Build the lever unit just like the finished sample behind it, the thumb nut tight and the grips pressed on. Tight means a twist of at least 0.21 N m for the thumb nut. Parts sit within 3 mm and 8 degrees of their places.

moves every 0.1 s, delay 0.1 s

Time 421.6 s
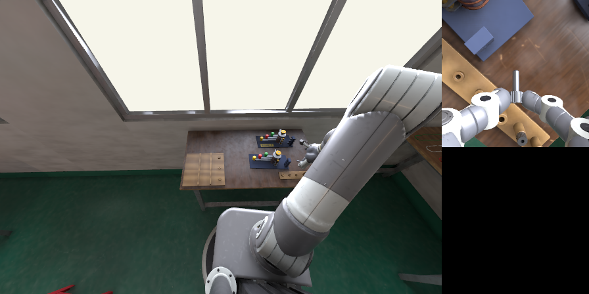C554 R622689355495597523567487573010t500483675i530595676m500516677r470595676e580544299

R499504502507484508500
R500503502506485508500
R500504502505485509500
R499504502505484509500
R500505502505485509500
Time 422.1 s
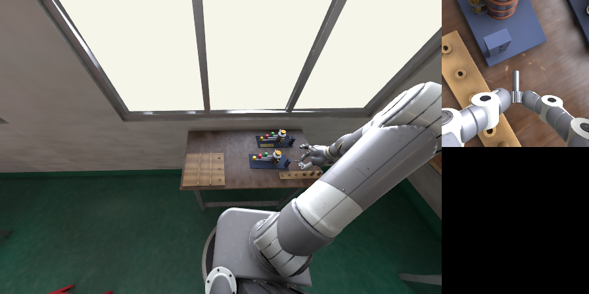C554 R621691356473592528544486589010t500483675i530595676m500516677r470595676e595550294

R500506502504485509500
R499507503503485509500
R498507503502485509500
R498509503502485509500
R497512503502486509500
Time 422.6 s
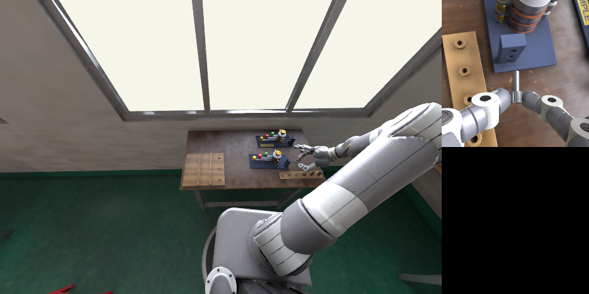C554 R619695358451584522519486597010t500483675i530595676m500516677r470595676e608563296

R497515502501490507500
R496516502500494504500
R495514502500497502500
R496512501500498501500
R498508500
